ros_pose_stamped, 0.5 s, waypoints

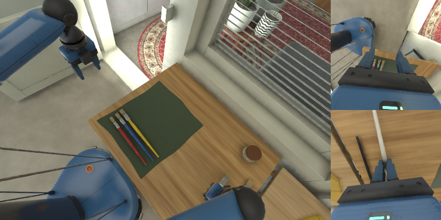R 437 -361 56, 1 0 -100, -8 100 0, 12. L 375 259 160, 0 0 -100, 100 9 0, 60. Base. Camera 293 -200 679, 35 27 -90, 76 -65 9
right_pose: {position: {x: 0.4372, y: -0.3608, z: 0.0560}, orientation: {x: -0.040, y: 0.999, z: 0.000, w: 0.004}}
right_gripper: {position: 0.0116}
left_pose: {position: {x: 0.3746, y: 0.2592, z: 0.1604}, orientation: {x: -0.674, y: -0.738, z: 0.000, w: 0.001}}
left_gripper: {position: 0.0600}
base: {forward: 0.0000, left: 0.0000, turn_left: 0.000}

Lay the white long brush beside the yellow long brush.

right_pose: {position: {x: 0.4296, y: -0.2277, z: 0.0646}, orientation: {x: -0.313, y: 0.950, z: -0.002, w: 0.000}}
right_gripper: {position: 0.0090}
left_pose: {position: {x: 0.3746, y: 0.2593, z: 0.1603}, orientation: {x: -0.674, y: -0.739, z: 0.000, w: 0.001}}
left_gripper: {position: 0.0599}
